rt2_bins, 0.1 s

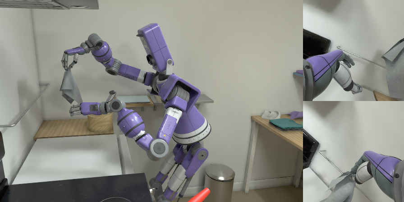R 625 -60 487, 36 7 -93, 91 19 37, 0, tips 14 39 124, 20 51 126, 9 51 127, -12 46 119. L 570 101 289, 49 -75 -45, -87 -41 -27, 68, tips 15 -5 124, 21 -88 125, 4 -88 125, -13 -89 122. Base. Camera 534 1388 724, -25 -92 -29, -97 26 2

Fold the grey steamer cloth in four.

0 128 128 128 128 128 128 255 128 128 128 128 128 128 128 128 128 128 128 128 128 123 133 125 126 133 87 128 129 128 128 128 128 128 129 128 128 129 128 128 128 128
